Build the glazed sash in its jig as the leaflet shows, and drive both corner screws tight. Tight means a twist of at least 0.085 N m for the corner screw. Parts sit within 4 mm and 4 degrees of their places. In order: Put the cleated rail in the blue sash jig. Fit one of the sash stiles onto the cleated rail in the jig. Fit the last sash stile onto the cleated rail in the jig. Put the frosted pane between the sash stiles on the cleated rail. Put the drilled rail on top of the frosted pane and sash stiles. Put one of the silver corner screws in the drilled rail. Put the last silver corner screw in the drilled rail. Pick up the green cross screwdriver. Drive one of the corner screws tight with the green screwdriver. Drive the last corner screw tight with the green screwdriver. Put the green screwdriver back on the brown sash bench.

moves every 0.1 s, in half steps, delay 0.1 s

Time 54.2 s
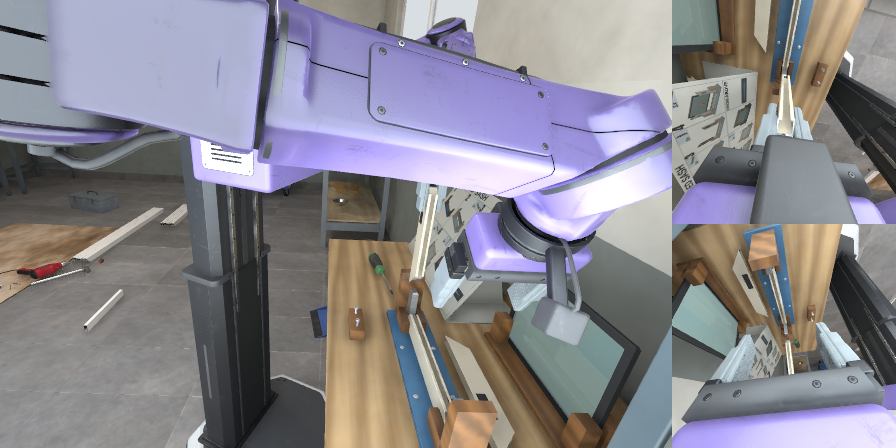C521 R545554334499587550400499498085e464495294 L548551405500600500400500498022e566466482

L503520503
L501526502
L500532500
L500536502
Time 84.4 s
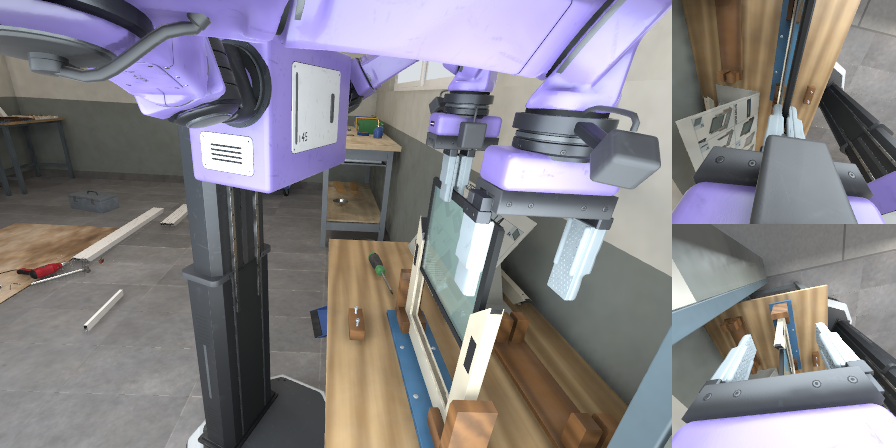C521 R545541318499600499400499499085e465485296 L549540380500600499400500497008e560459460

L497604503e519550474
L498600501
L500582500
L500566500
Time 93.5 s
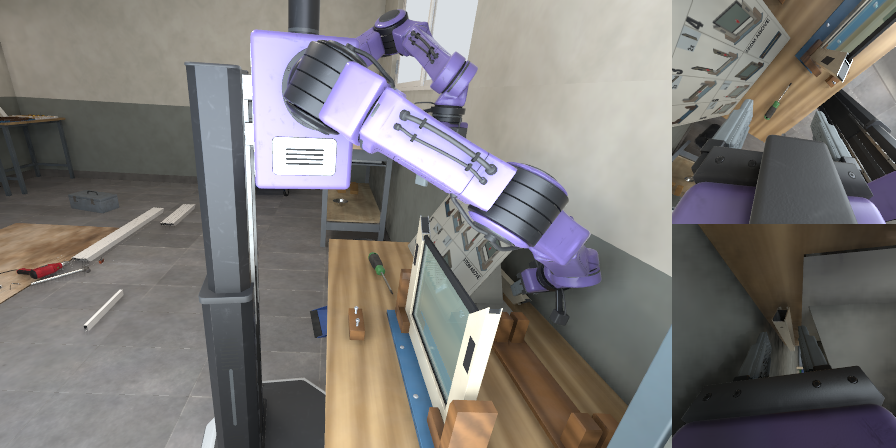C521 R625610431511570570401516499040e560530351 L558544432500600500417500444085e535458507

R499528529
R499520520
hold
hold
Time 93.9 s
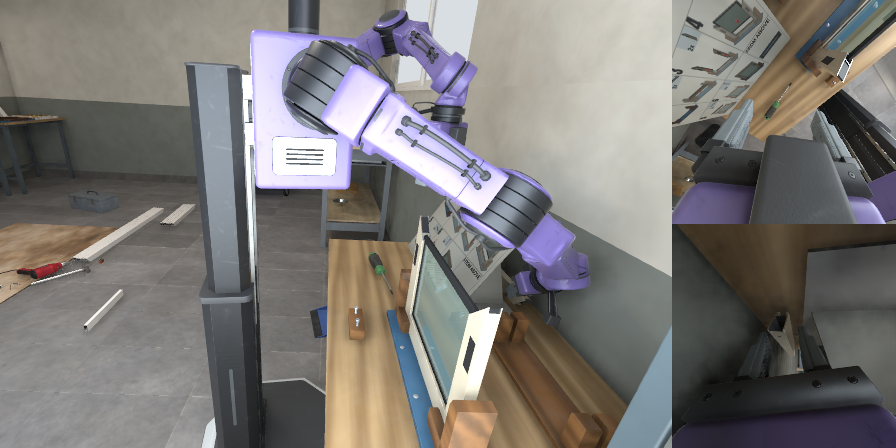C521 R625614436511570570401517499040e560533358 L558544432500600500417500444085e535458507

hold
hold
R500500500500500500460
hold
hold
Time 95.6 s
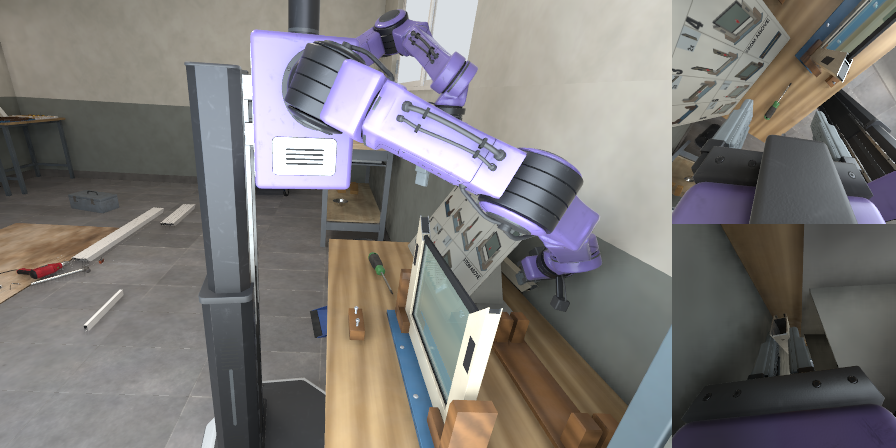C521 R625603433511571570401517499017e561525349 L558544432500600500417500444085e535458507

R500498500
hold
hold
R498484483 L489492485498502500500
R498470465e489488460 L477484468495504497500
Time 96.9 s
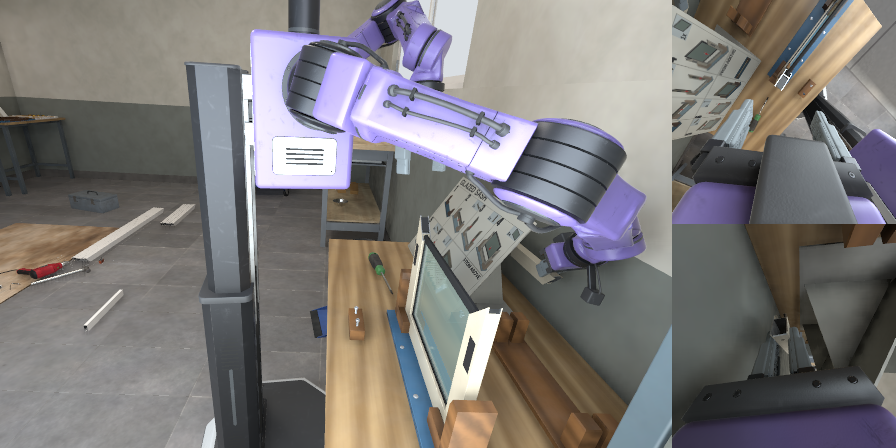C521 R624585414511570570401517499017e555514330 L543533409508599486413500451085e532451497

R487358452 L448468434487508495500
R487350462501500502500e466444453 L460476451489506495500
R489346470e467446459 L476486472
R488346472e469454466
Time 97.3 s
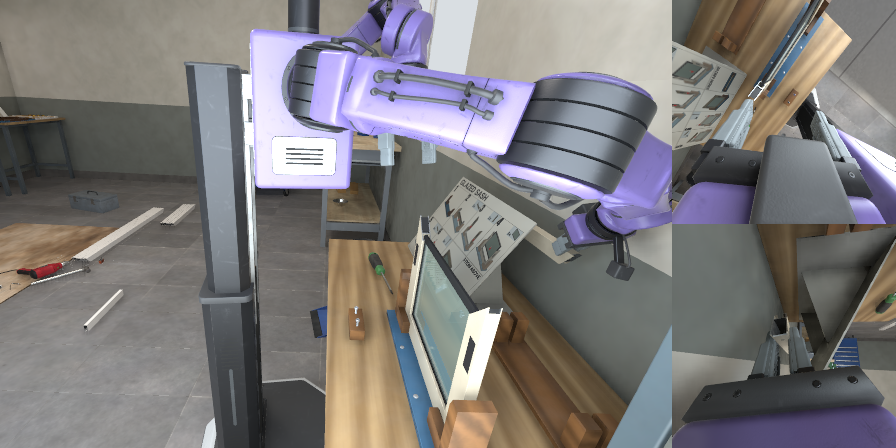C521 R622566406511570570401517499017e550504322 L534528398511597478411500455085e529448490

R478356470501500502500 L495496495
R463370464503498503500
R436398458503498505500
R407428451502498507500
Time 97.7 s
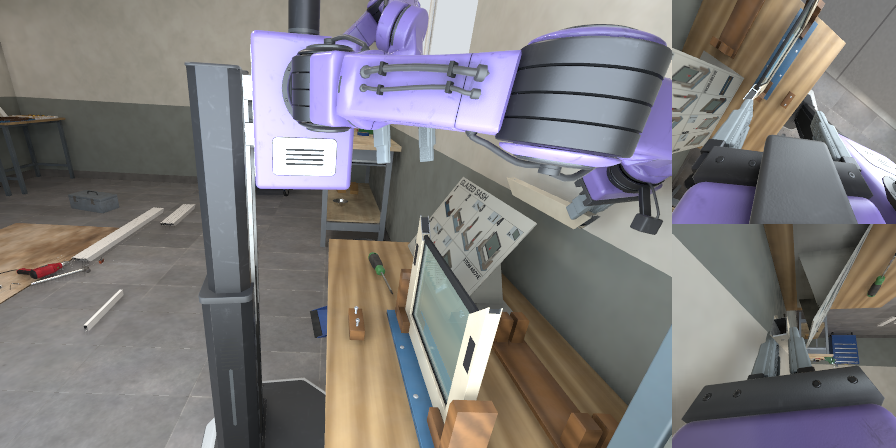C521 R620544401511571570401516499017e545498316 L532527396511596476410499456085e529448489

R382458443502500509500
R365478438504500509500
R356492434504500509500
R354500434503498511500
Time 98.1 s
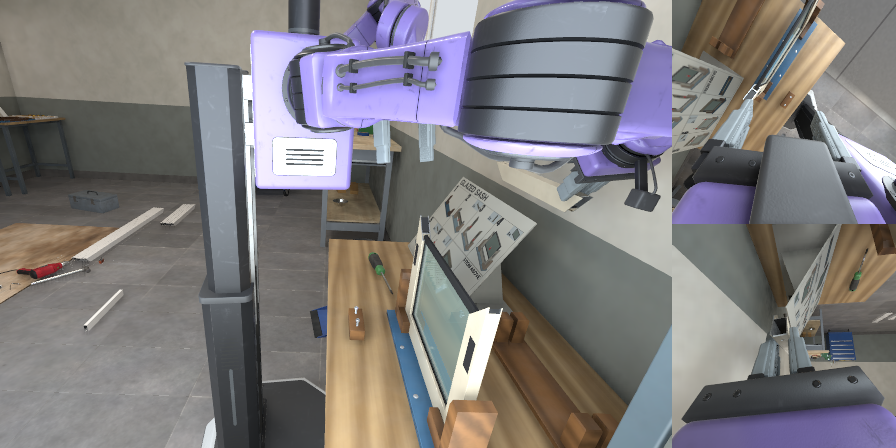C521 R605536393509570571401513499017e532496307 L532527396511596476410499456085e529448489

R353504427502498511500
R357504420502498511500e346518467
R366504406502498511500e338516479
R374506393503498511500e337514493
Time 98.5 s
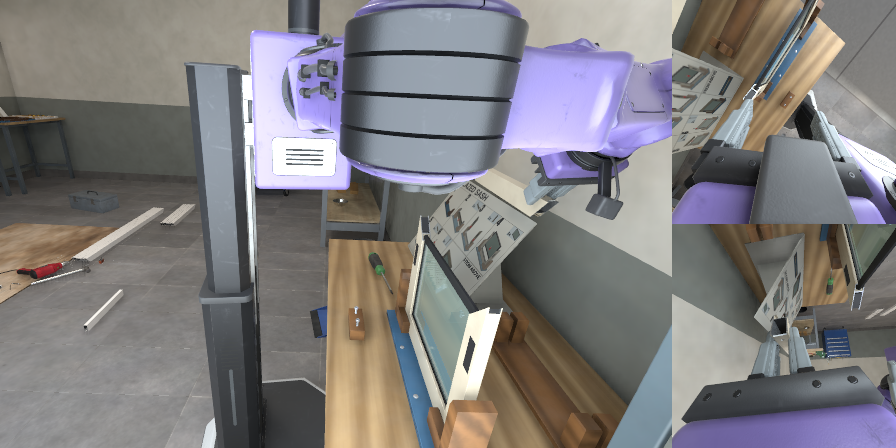C521 R584536383505570571400509499017e510499299 L532527396511596476410499456085e529448489

R384508383503498511500e348512506
R393510381503498511500e356514516
R400508379502498511500e369508524
R406508380502498511500e386500528
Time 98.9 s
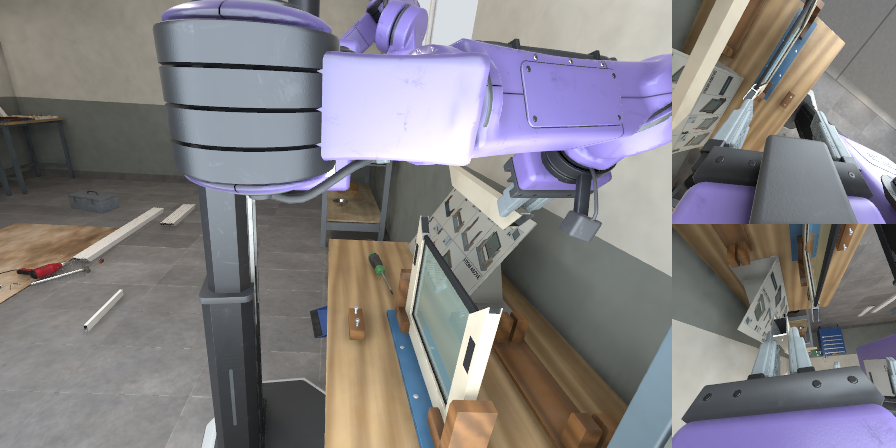C521 R566537366502569572400504499017e487501299 L532527396511596476410499456085e529448490

R416518387
R432532399502500507500
R452550418
R470566439501500504500
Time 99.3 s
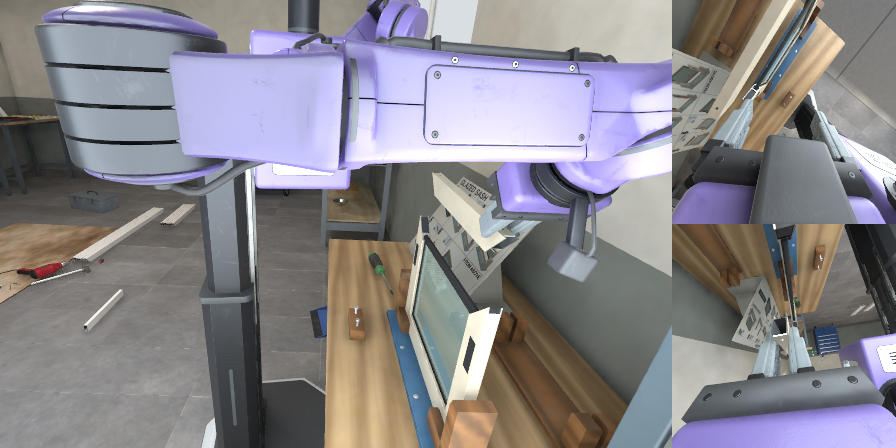C521 R553539350498569572400500498017e471502303 L532527396511596476410499456085e529448489

R483566461
R491558479
R496536491
R499520498
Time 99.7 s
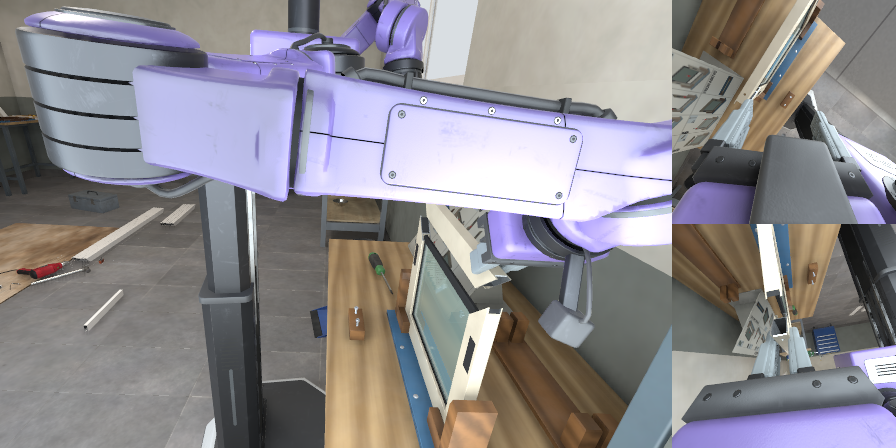C521 R550548342497569573400498498017e468502304 L532527396511596476410499456085e529448489

hold
hold
hold
hold
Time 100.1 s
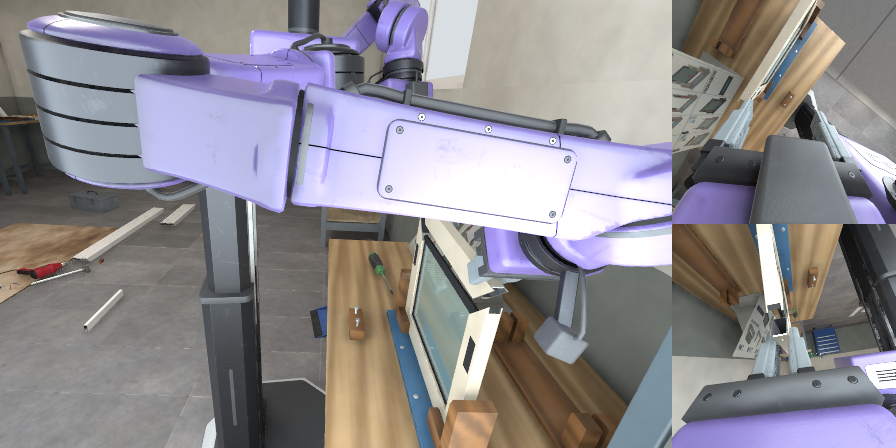C521 R549551341497569572400498498017e468503304 L532527396511596476410499456085e529448489

R500504502
R501512504502498500500
R501516504
R501520502
R501520502
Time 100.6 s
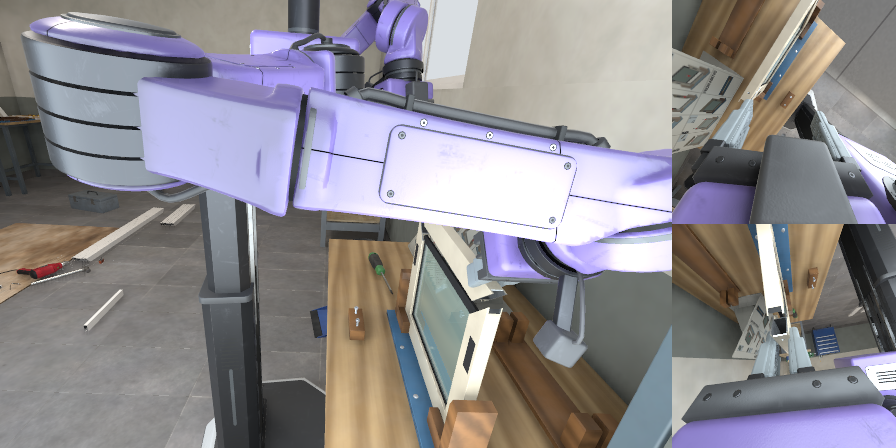C521 R550552342496569573400498497017e469503304 L532527396511596476410499456085e529448489

R500522502
R497520503500500500500
R498518501498500500500
R500516502496500499500
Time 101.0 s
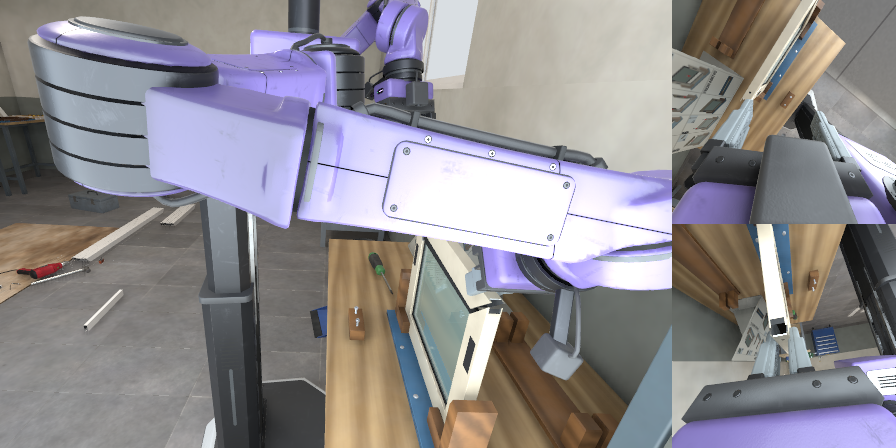C521 R550555342496569573400498497017e469504304 L532527396511596476410499456085e529448489

R500512502496500499500
R500508502496500499500
hold
R500502500
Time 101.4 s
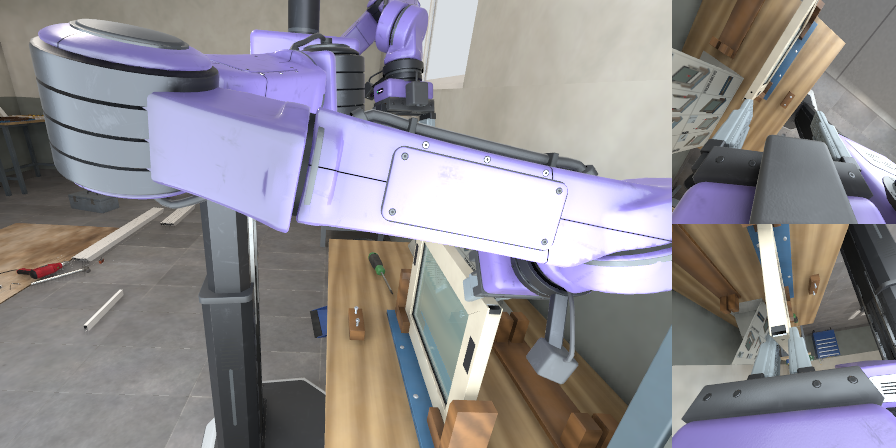C521 R550557342497570571400498497017e469504304 L532527396511596476410499456085e529448489

hold
hold
R500502500498500500528
hold
R500502500
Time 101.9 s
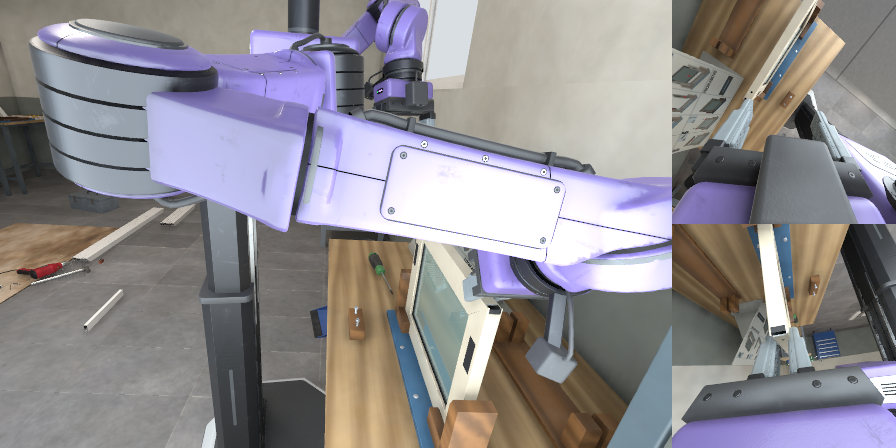C521 R550557342497571571400498497026e469504304 L532527396511596476410499456085e529448489

R500500500500500500500
R500490500
R500472502
R500448502500500500540
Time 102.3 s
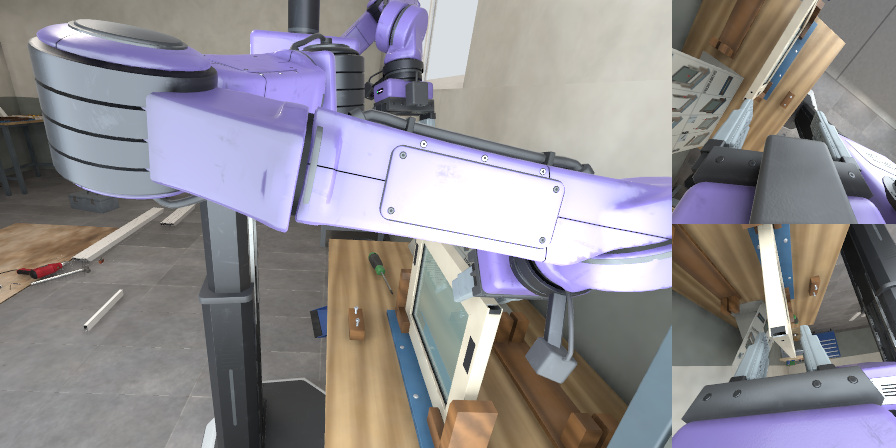C521 R550557342497571570400498497045e469504304 L532527396511596476410499456085e529448489

R500428502
R498422501
R496430501
R496450501
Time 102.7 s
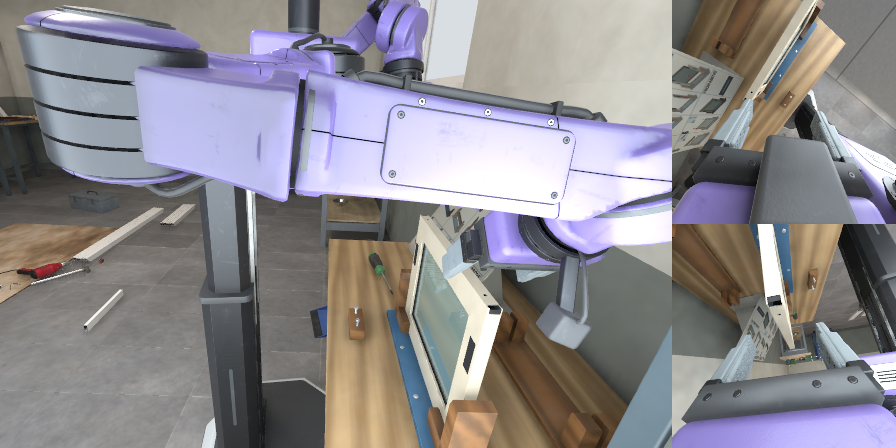C521 R550548342497571570400498498085e468502304 L532527396511596476410499456085e529448489

hold
hold
hold
L500500500
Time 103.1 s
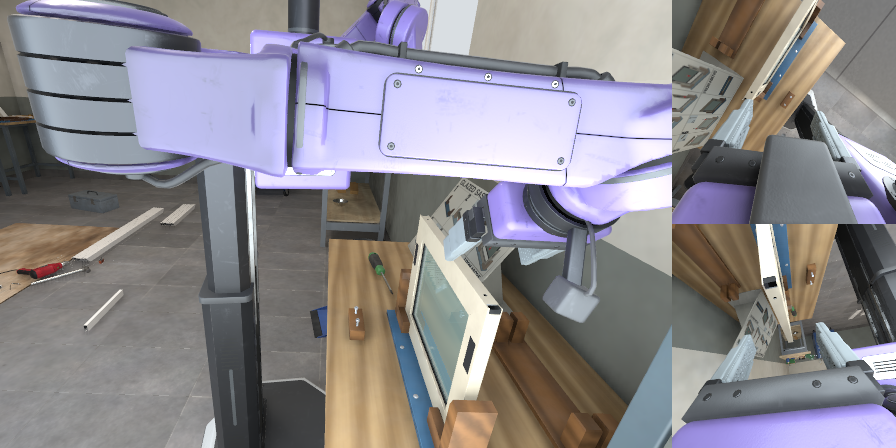C521 R549543342497571570400498497085e467501305 L532527396511596476410499456085e529448489

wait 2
B496500495
B485500482
B470501464
R488496497 B455502446
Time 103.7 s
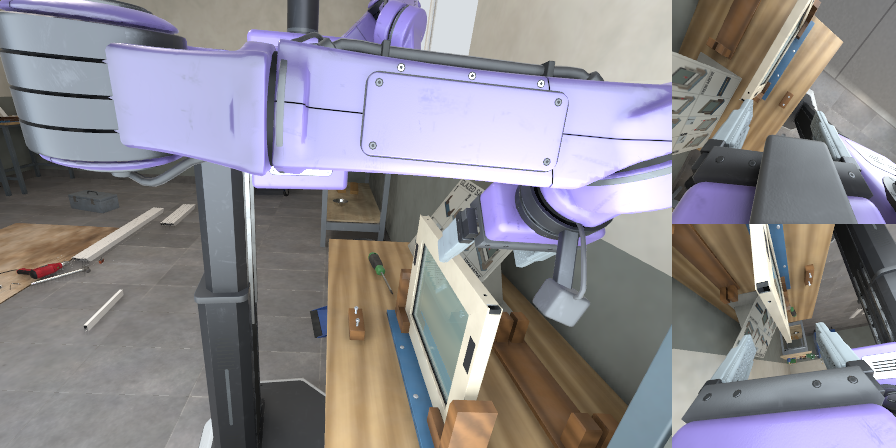C521 R545543340498571570400497500085e464501304 L530527394510596475409499458085e528448488

L483496494 B445503435
R484496496 L484496496 B442504431
B445503435
B455502447
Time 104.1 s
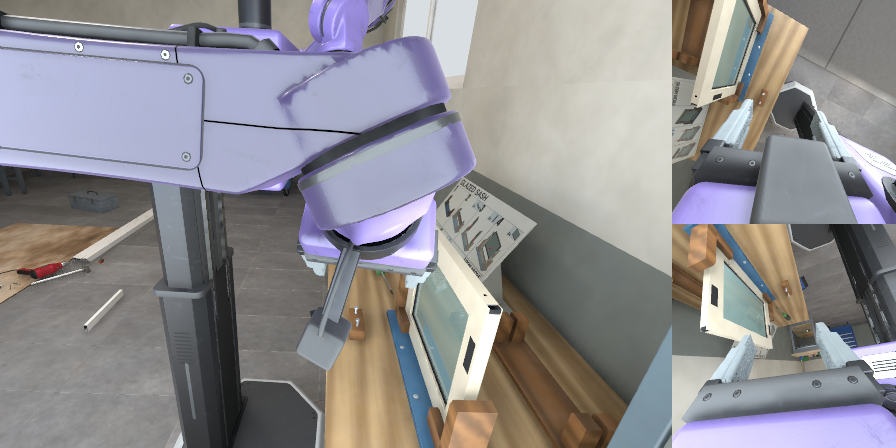C521 R504543326512571570402498518085e423501305 L499526381506596474403500475085e517448476

B469501465
B485501482
R512502501
R512502501 L510502500
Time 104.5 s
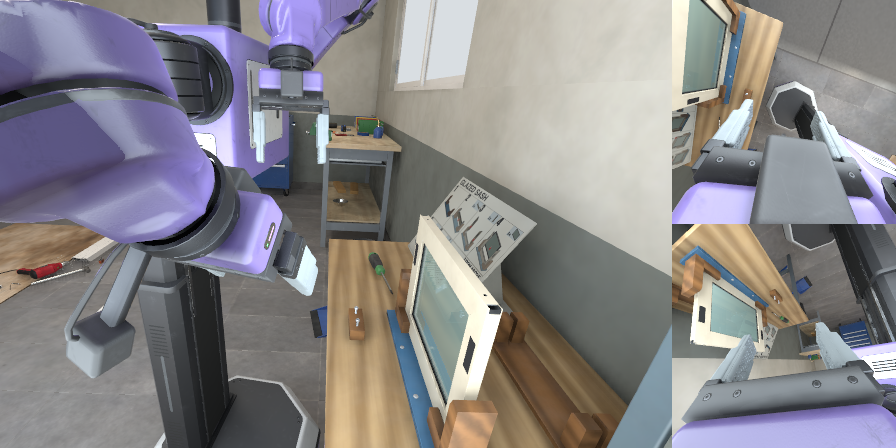C521 R484542322518571568404499527085e396501310 L484526378504596474401500484085e508448469

hold
hold
hold
hold
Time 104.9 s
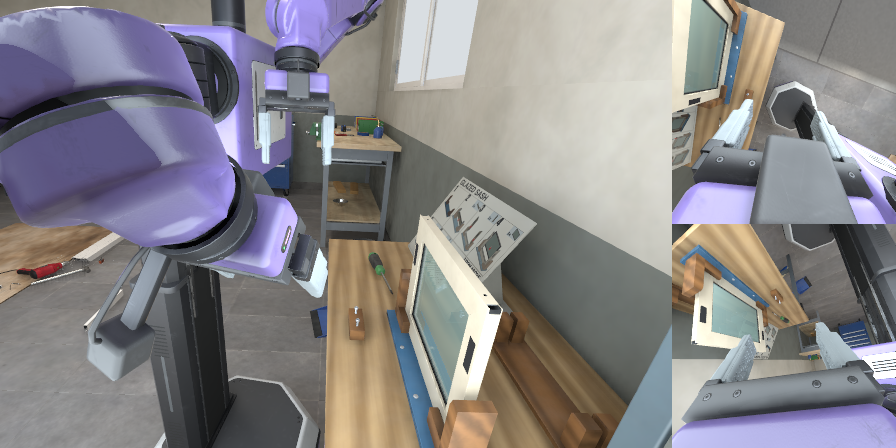C521 R486543322517571568403498526085e397501309 L485527379504596474401499483085e508448469

hold
hold
hold
hold
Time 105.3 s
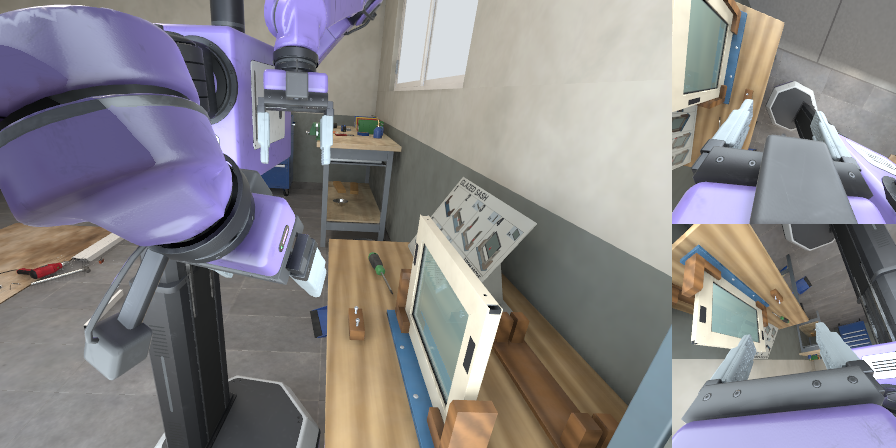C521 R486543322517571568403498526085e397501309 L485527379504596474401499483085e508448469

hold
R517506498496496501500 L507516506502500500460 B500500500
R542516496492490500500 L516534512504502501460
R578528494483482502500 L529566524506504501460
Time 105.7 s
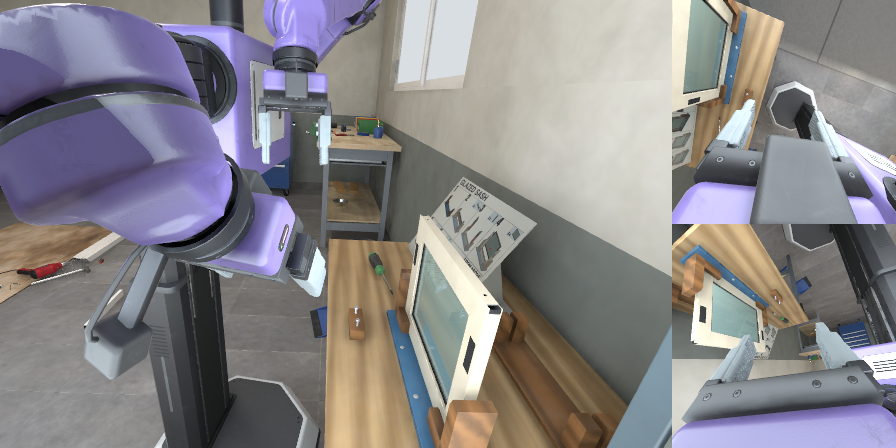C521 R487543322517571568403498525085e397501309 L485527379504596474401500483064e509448469

R609538493477476501500 L539590532508506500482e531532499
R629542494473472502500 L548610540510506500500e537542499
R639544495471470501500 L551622545512506501500e542550498
R633542495471472501500 L550624547512506501500
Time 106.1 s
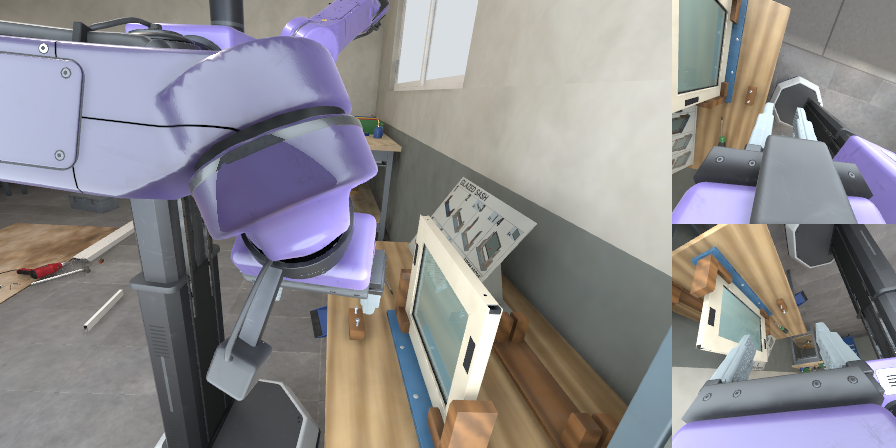C521 R501548321508578562401499514085e411501300 L491540383503597478401500486031e512451469

R618536496473474500500 L548624549512506501500
R593528498480480499500 L548626549512508501500
R568520500484486500500 L548626547512508501500e535562490
R541512502490492500500 L552626548512508501500e535566490
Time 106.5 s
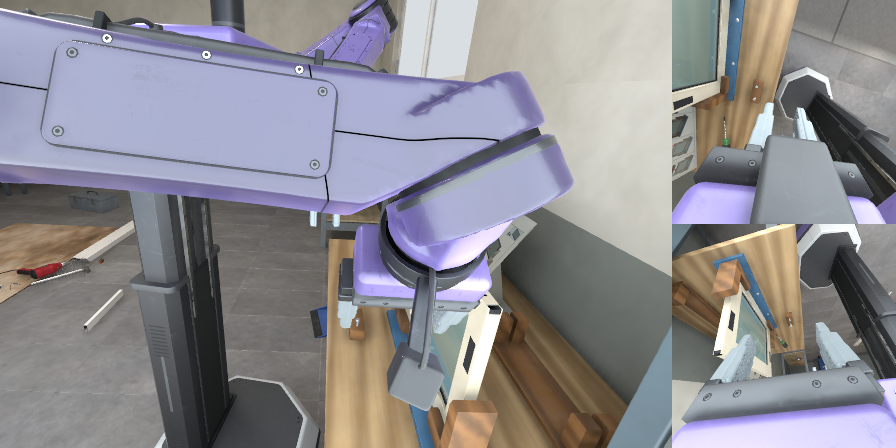C521 R519553320500585552400499500085e434500293 L498559390501599484401500489031e518459468

L554626550512506501500e534570494
L555628553512506501500e532572493
R502500500 L555630553512506501500e530576495
L551630552512506501500e527580492
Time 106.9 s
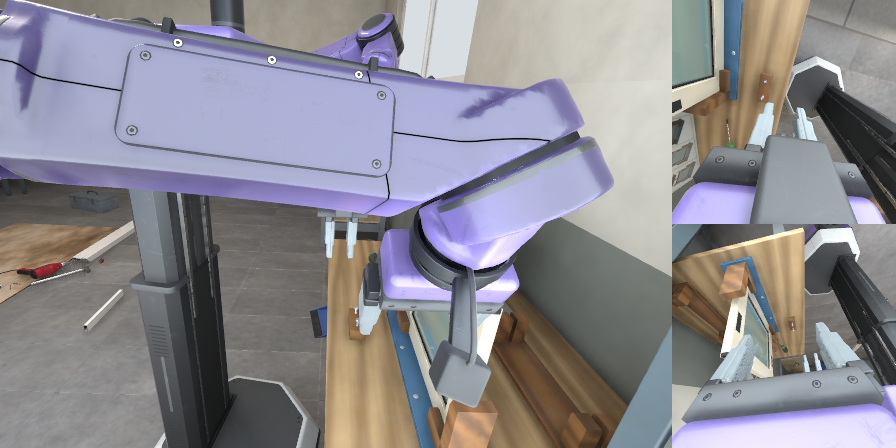C521 R522555321498587549400499498085e440499292 L506578397500600490400499493031e523469467

L549628551513506499500e523580491
L544616546511506498500
L538600538508506500500
L532576530506504499500
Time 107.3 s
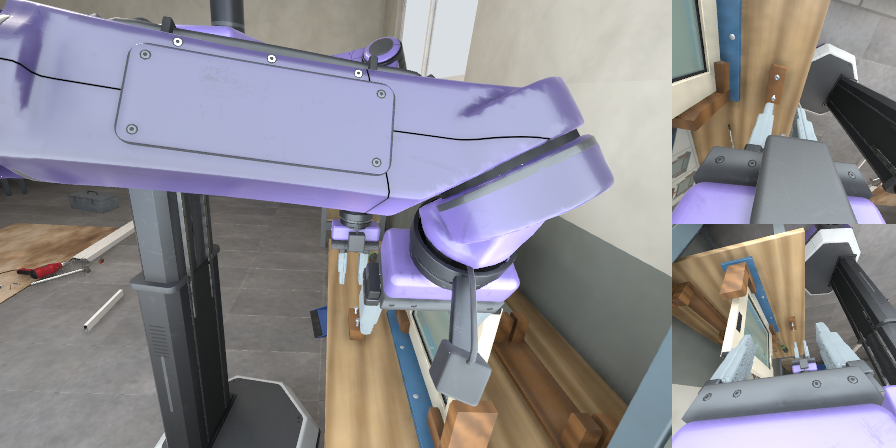C521 R523555321499587549400500498085e440499292 L514596404500600497400499496031e527481466

L523554522
L515532514504502499500
L508516508
hold
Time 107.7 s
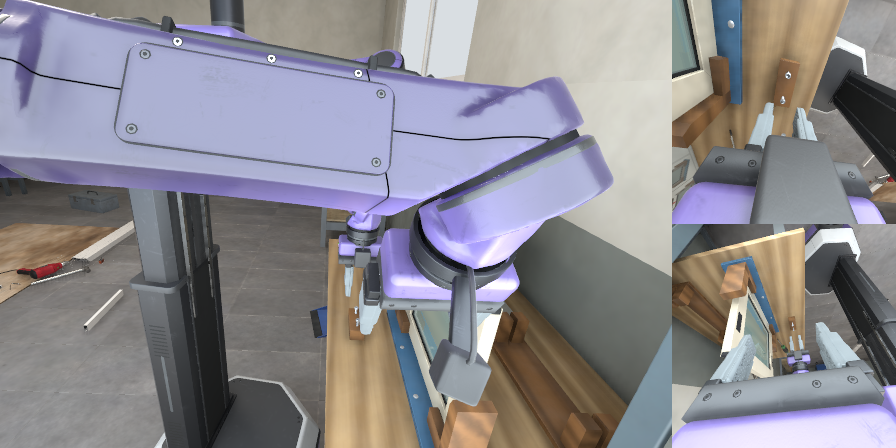C521 R522555321499587549400500498085e440499292 L517605408499600499400499498031e528488465

L501500502500500500500
hold
hold
L500516500500500500496
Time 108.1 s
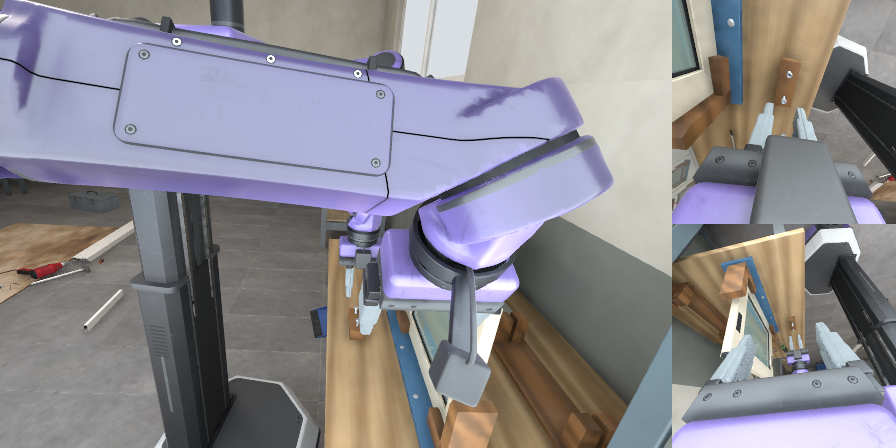C521 R522555321499587549400500498085e440499292 L517605408499600499400499498031e528488465

L500532498e501528494
L499546498
L499550498
L499546498
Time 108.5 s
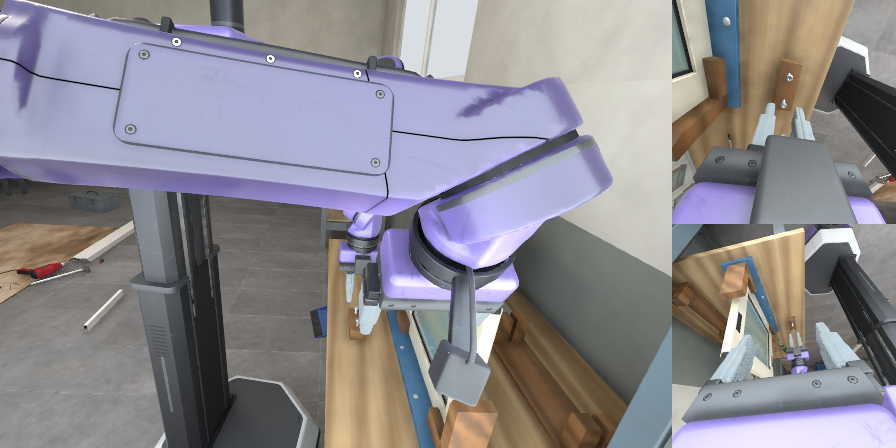C521 R522555321499587549400500498085e440499292 L517609408499600500400499498027e528491464

L498542500
hold
hold
L500506500
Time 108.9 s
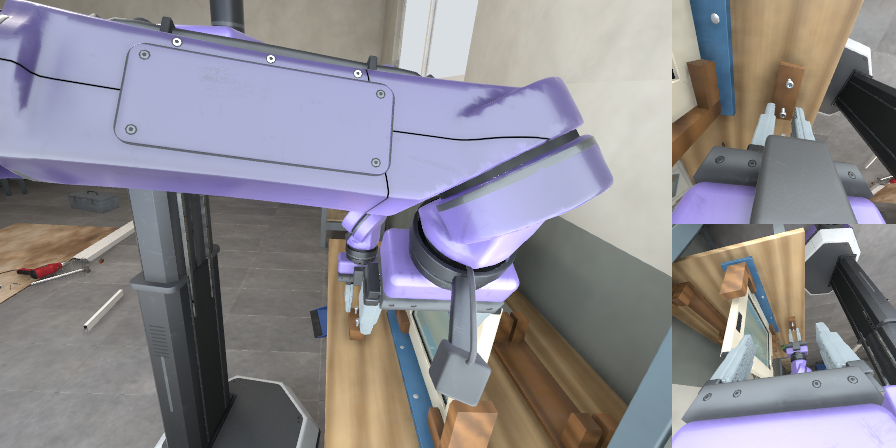C521 R522555321499587549400500498085e440499292 L517615408499600500400499498027e528496462

hold
hold
L500500500500500500474
hold
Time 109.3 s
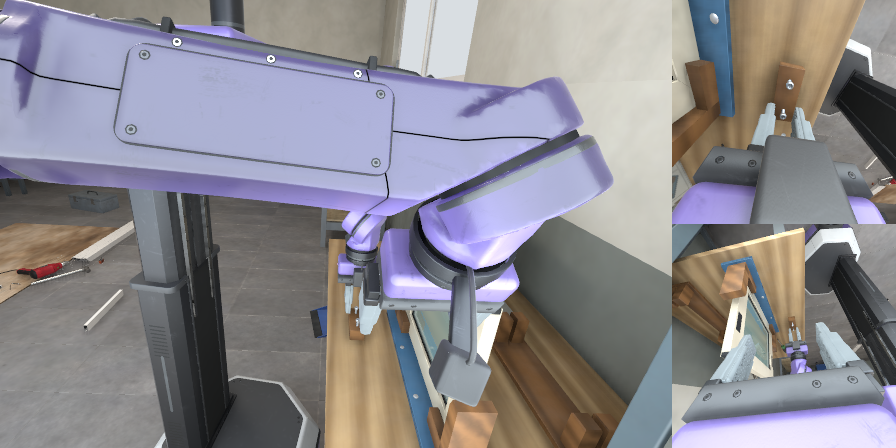C521 R522555321499587549400500498085e440499292 L517616408499600500400499498027e528496462

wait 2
L500498500
L500486502
L500472502
L500454502e504466517
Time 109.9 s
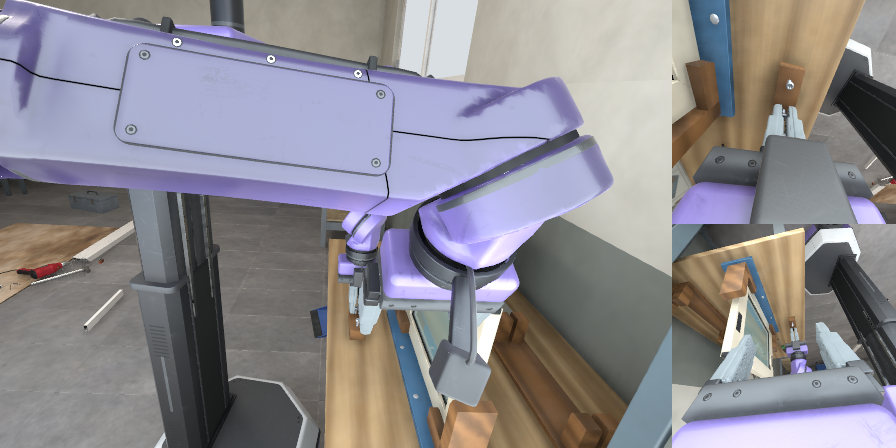C521 R522555321499587549400500498085e440499292 L517615408499600500400499498008e528496462

L500446500
L500450500
L502460500
hold
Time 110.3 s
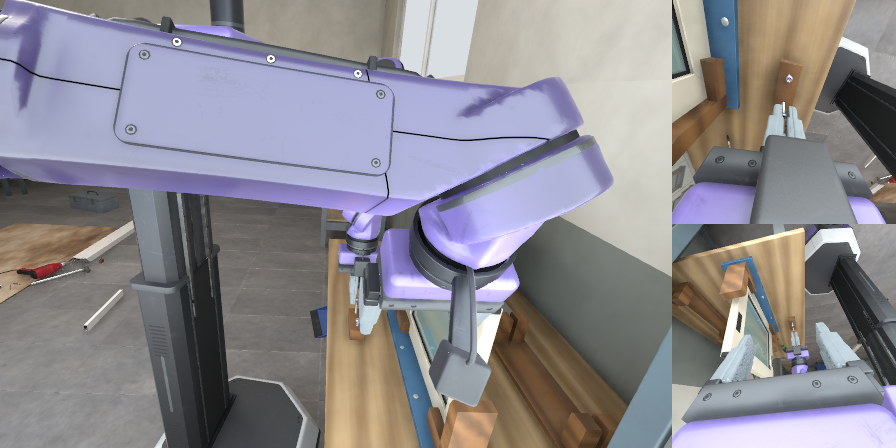C521 R522555321499587549400500498085e440499292 L517608408500600499400500498008e528491464

hold
hold
L500498502
hold
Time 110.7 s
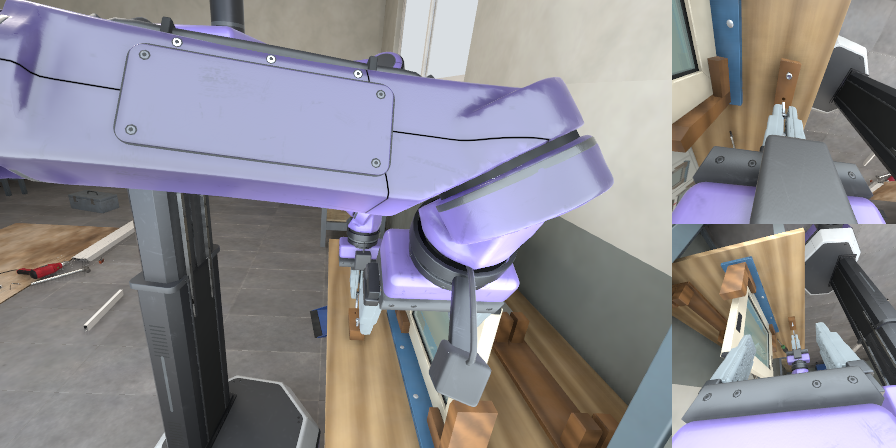C521 R522555321499587549400499498085e440499292 L517605408499600500400499498008e528489465

hold
L502480500
L503458497
L506420493e498450524
L508390492e495432536
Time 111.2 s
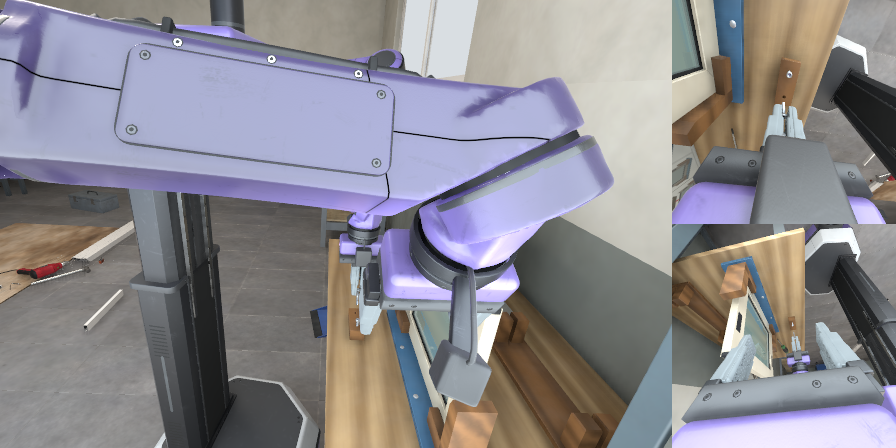C521 R522555321499587549400499498085e440499292 L517602408500600500400500498008e528487465

L510364494e491420545
L513350497e487414554
L517344496
L522346495501500502500
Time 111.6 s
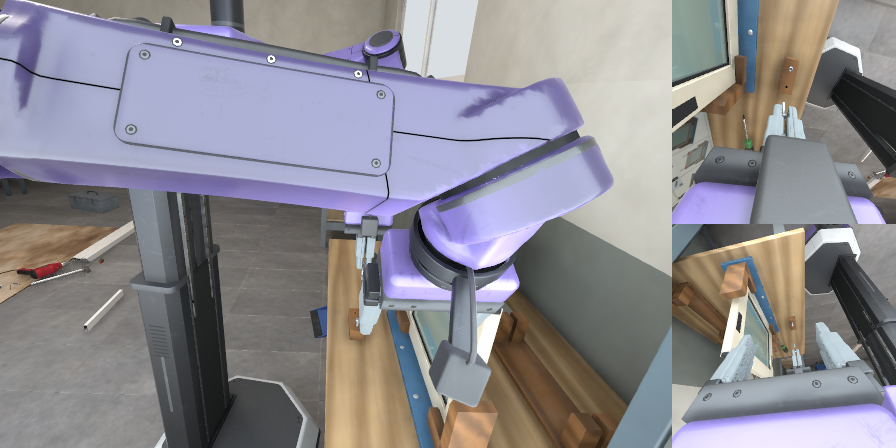C521 R522555321499587549400499498085e440499292 L519583407500600499400500498008e527477471

L531350491e478434546
L540354489e479446542
L554358488
L568366492501500502500
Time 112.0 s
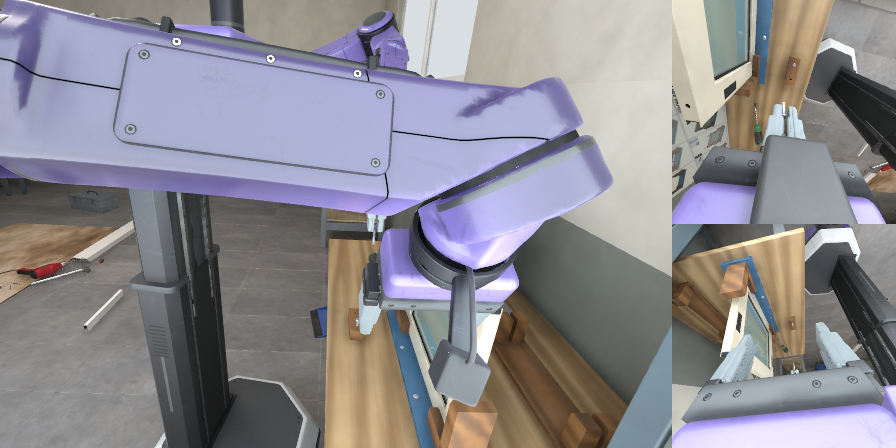C521 R522555321499587549400500498085e440499292 L524561405499600500400499498008e524466478

L582386493
L592410494
L596446493e509514498
L596478493
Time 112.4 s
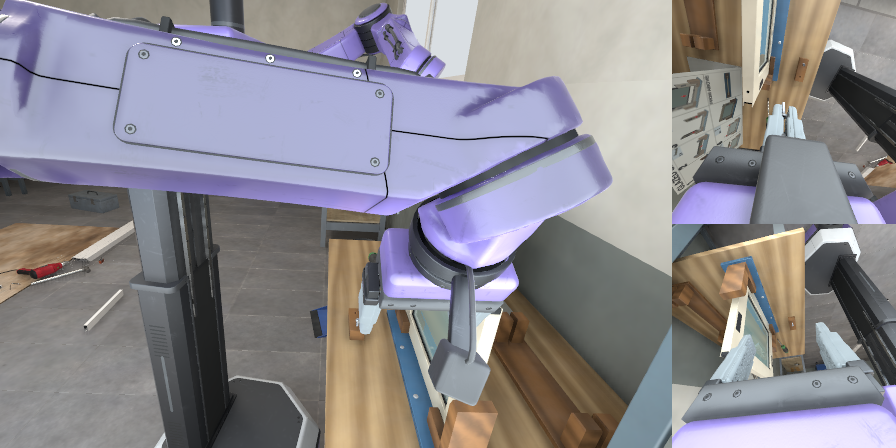C521 R522554321499587549400500498085e440499292 L535544404498600500400498498008e522461482

L580502493
L561514496500500500500
L536514496
hold
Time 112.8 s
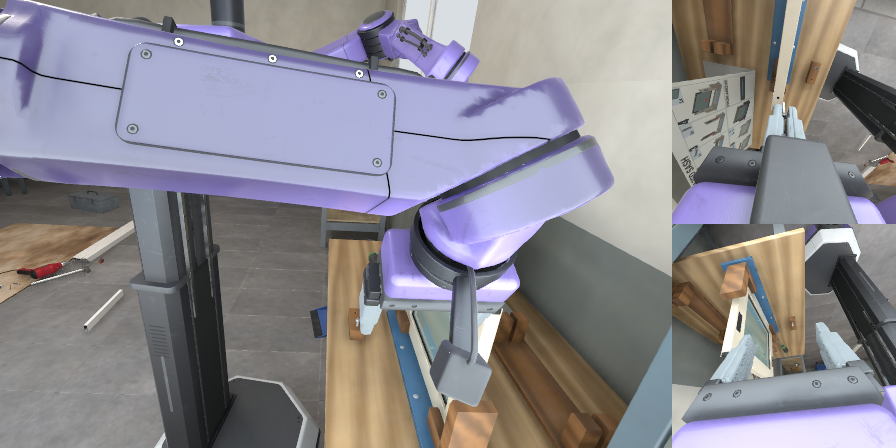C521 R523555321499587549400499498085e440499292 L547544403498600500400498498008e524465480

hold
L502500500
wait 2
L501506502
L501514502
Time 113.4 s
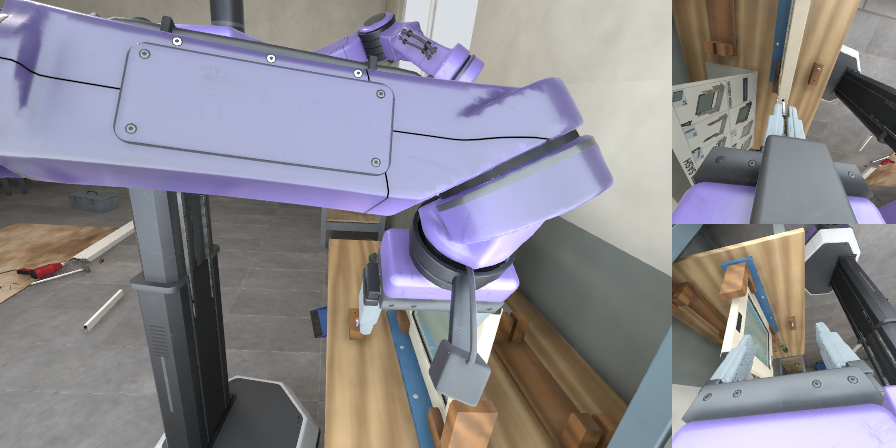C521 R522555321499587549400499498085e440499292 L548544403498600500400498498008e524466480

L501522502
L501526502
L500520500
hold
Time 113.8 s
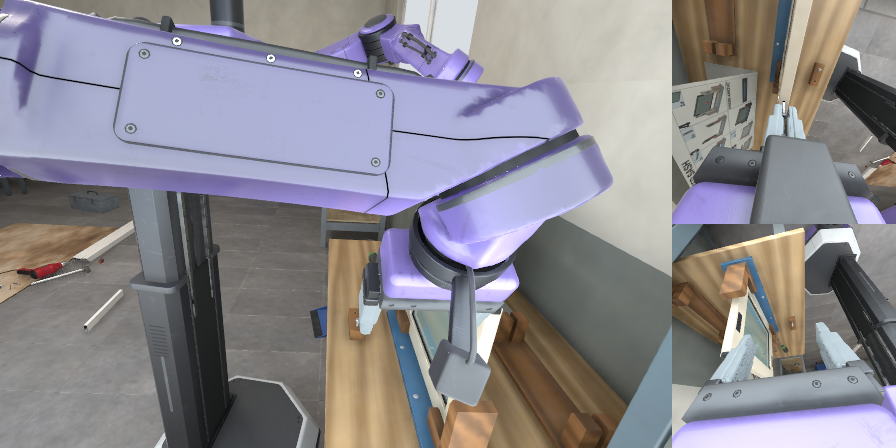C521 R522555321499587549400500498085e440499292 L549547403498600500400498498008e525467480

hold
hold
hold
L500516502
L500530502
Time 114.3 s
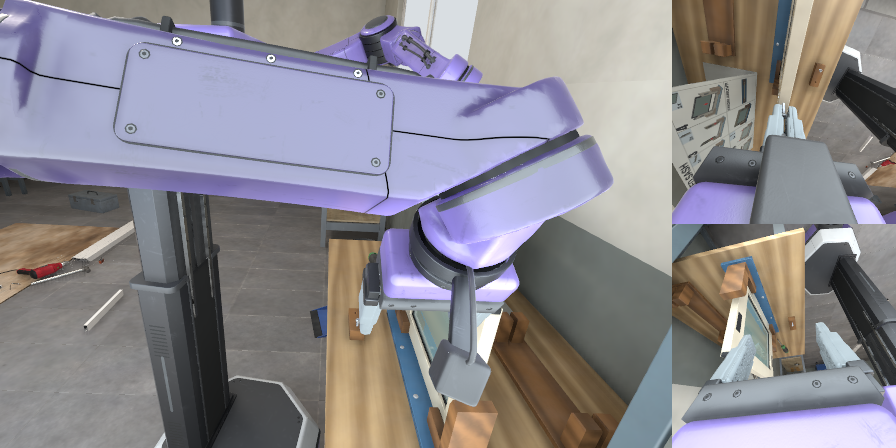C521 R522555321499587549400500498085e440499292 L549548403498600500400498498008e525468479

L500540502
L500540502
L500528502
hold
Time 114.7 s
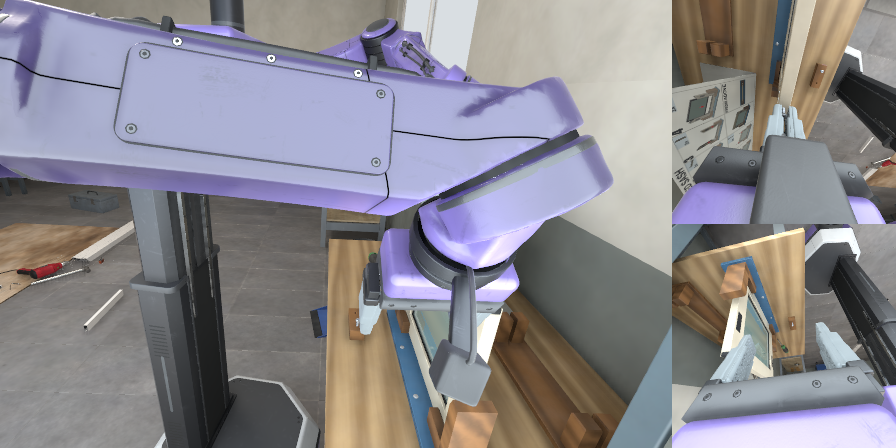C521 R522555321499587549400500498085e440499292 L549553404498600500400498498008e526469479

hold
hold
hold
L500500500500500500516
